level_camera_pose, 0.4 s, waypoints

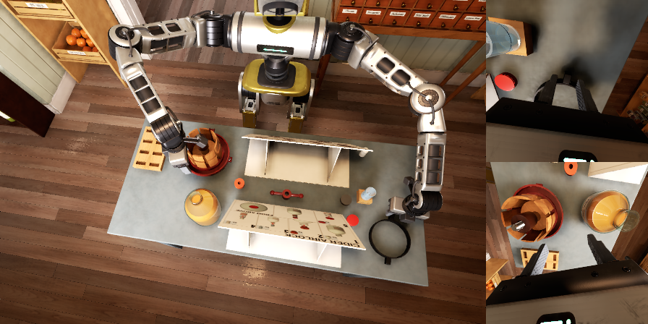R -245 839 359, 1 100 0, 19 0 -98, 76. L 486 1033 205, 0 100 0, 96 0 -27, 37. Base. Camera 1922, -6 92 38, 100 7 0
R439710340501600500519500402076 L621758301500600500596500473037 B500500500

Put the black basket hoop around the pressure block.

L622767301500600501596500473037
